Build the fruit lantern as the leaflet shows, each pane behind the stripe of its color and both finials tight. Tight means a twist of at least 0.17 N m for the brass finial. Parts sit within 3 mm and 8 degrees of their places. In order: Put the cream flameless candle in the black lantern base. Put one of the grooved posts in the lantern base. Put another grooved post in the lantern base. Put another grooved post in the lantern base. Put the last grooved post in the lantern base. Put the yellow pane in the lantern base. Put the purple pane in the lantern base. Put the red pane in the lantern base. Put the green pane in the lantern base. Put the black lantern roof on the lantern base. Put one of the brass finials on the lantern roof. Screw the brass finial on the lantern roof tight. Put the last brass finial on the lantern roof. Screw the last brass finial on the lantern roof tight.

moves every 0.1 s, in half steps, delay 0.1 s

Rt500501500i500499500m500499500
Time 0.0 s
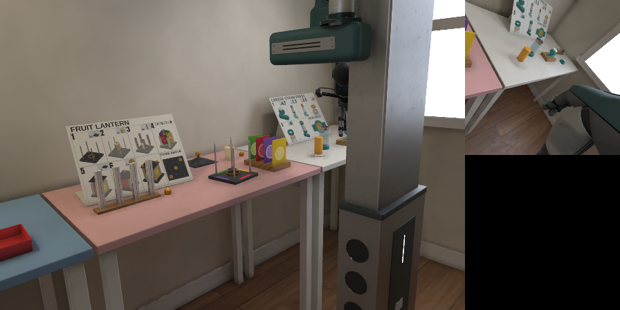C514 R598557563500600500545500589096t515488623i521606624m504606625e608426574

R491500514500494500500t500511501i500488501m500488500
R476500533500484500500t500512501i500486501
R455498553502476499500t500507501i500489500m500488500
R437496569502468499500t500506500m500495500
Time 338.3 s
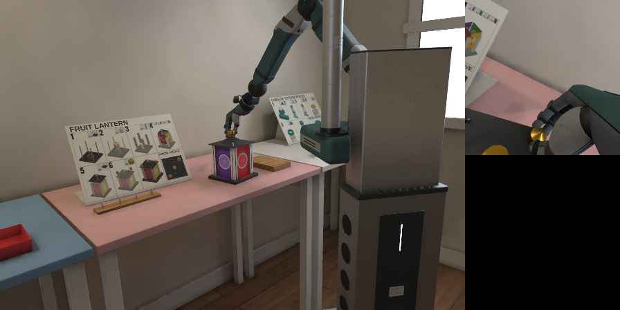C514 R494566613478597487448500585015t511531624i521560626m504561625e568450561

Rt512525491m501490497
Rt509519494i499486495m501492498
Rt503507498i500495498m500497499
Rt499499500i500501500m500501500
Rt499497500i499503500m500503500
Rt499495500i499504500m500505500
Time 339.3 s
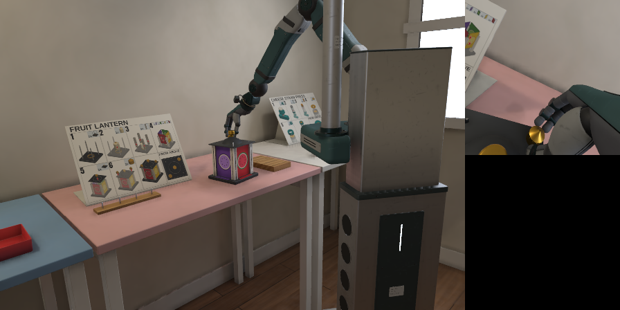C514 R494566614478597487448500586030t513524624i521570625m504569625e568449561

Ri500499500
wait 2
R499498498505490493500
R496496497511476486500
R495496496518462477500
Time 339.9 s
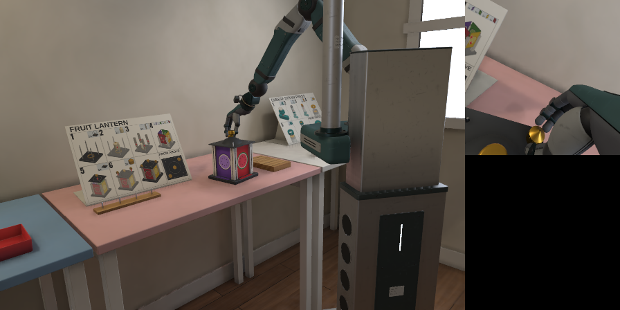C514 R494565614482598488444500583029t515525624i521569625m504569625e568449560

R495498494523452475500
R493498495527448475500
R495500494531446477500
R496500493531450482500
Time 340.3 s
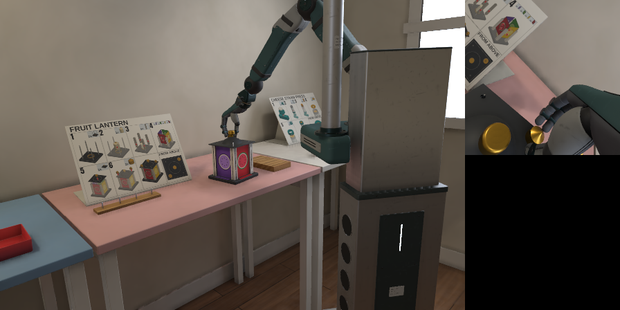C514 R494565613500600500422500562029t515525624i521569625m504569625e567450560

R499500494528456485500
R499502494520470490500
R500504496512482494500
R501502497505490497500
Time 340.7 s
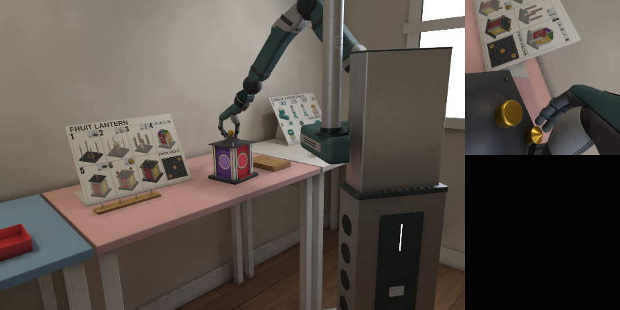C514 R494565613508597521406500535029t515525624i521569625m504569625e567449559

hold
R500500500500500500500
hold
Rt501504500i500496500m500496500
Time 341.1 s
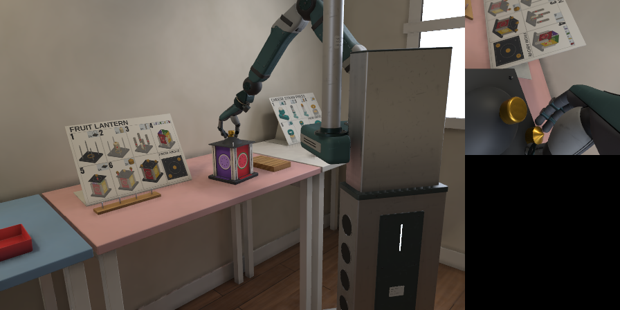C514 R494565613508597524405500530029t515525624i521569625m504569625e566449559

hold
R500500500501500502500i500496500m500496500
R498500501t500503500i500496500m500496500
Rt500501500i500496500m500496500
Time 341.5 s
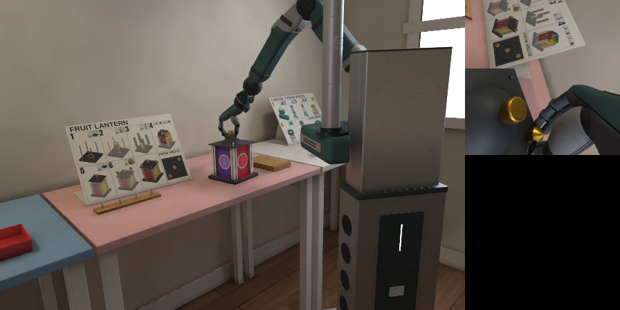C514 R494565613508597525405500531021t515528624i521565625m504565625e566449559

Rt500498500i500495500m500496500
Rt500501500i500499500m501500500
Rt500506499i500498499
Rt501511498i500496498m500499499
Rt501514496i500492497m500496498
R501500502496504502500t502522493i499486495m500493497
R501498502492510502500t503527490i499483494m500491497
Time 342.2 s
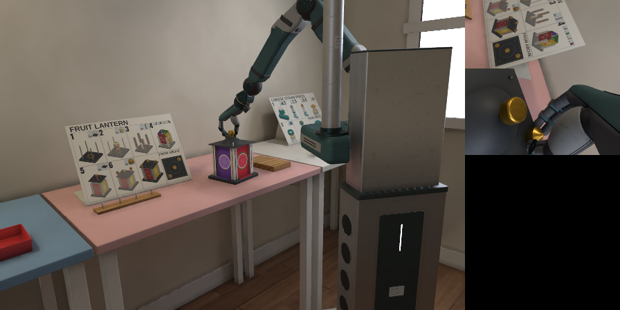C514 R494565613507597525405499531018t515530624i521563625m504563625e566450559

R499498503487518505500
R500498504481526507500t503527490i499482494m501491497
R503498505480530510500i499483494
R503498505480532510500t505527489
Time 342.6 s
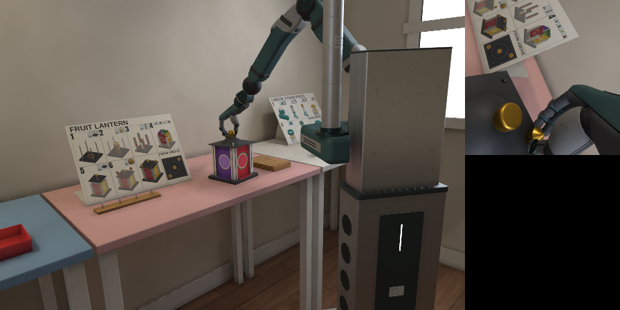C514 R494566613507599515409500543016t514530624i521561625m504562625e566450559

R503498505481532512500
R504498507482534514500
R505498506483534515500t509527490
R505498506483532515500
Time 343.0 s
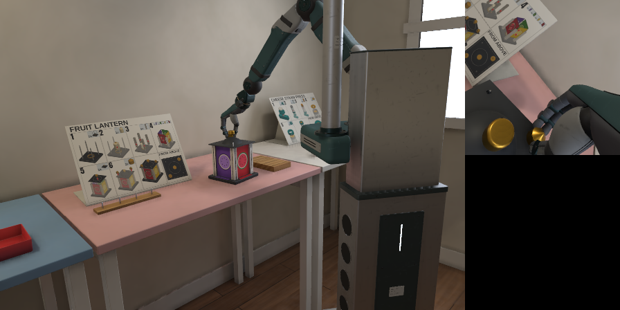C514 R494566613499600500422500563016t510531624i521561625m505562625e567450560

R505498506483532515500t512527490m500490496
R507498505484532517500
R509498504487530518500
R509498504490526516500
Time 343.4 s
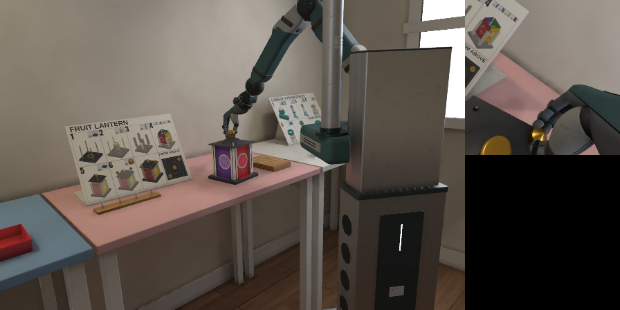C514 R494566613486599490438500579015t511531624i522560625m505563625e568450560

R507498505494516510500
Rt512527490m500489496
hold
Rt513527489
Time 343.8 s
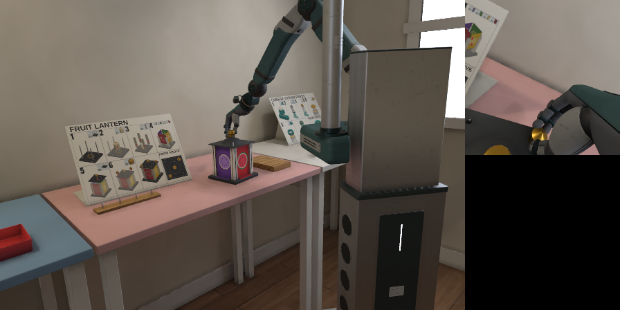C514 R494566613478597487448500585015t511531624i522560625m505563625e568450561

Rt510520493i499488495m500491497
Rt503507498i499496498m500497499
Rt499499500i500501500m500501500
Rt499497500i500503500m500503500
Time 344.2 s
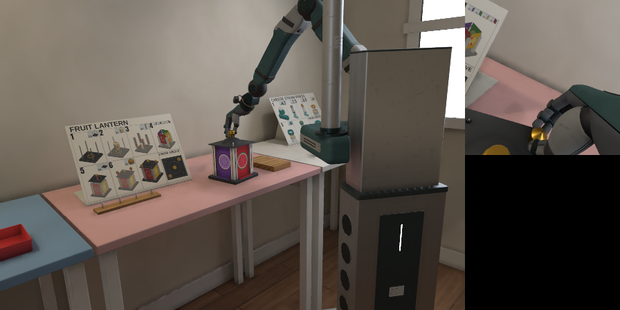C514 R494566613478597487448500585017t513530624i522561625m505563625e568450561

Rt499496500i500504500m500505500
Rt501495500i499507500m500506500
Rt502496500i499507500m500503500
Rt503498500i499503500
